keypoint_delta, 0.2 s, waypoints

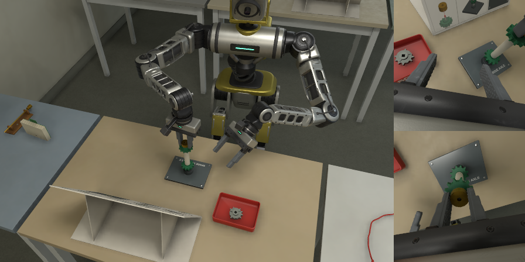R -82 892 792, 0 100 0, -90 0 44, 27. L 52 922 748, -66 64 -40, -52 0 85, 75. Base. Camera 1070, -3 72 69, 100 5 0

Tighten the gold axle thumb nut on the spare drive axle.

R500499500482501487517501513 L500499501 B499500500
